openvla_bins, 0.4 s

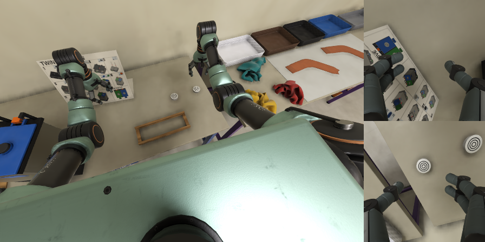R 105 -295 742, 0 41 91, -100 1 -1, 71, tips 0 -45 146, 12 44 146, -12 44 146. L -433 -142 680, 0 41 91, -32 86 -39, 70, tips 0 44 145, 12 -43 146, -12 -43 146. Base. Camera 726, 0 -41 -91

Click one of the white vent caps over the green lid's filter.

128 134 141 128 128 128 145 128 128 128 128 128 128 128 128 128 128 134 141 128 128 128 143 128 128 128 128 128 128 128 128 128 128 128 128
